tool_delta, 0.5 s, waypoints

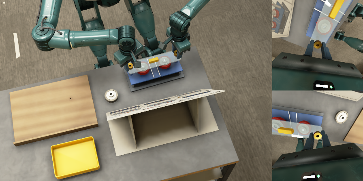R -85 1416 857, 0 100 0, -79 0 -61, 26. L 107 1416 915, 0 100 0, -46 0 89, 26. Base. Camera 1533, -4 88 46, 100 4 0

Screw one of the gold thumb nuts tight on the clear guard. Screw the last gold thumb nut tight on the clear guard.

R500500500500500628495 L500500500500500546495 B500500500
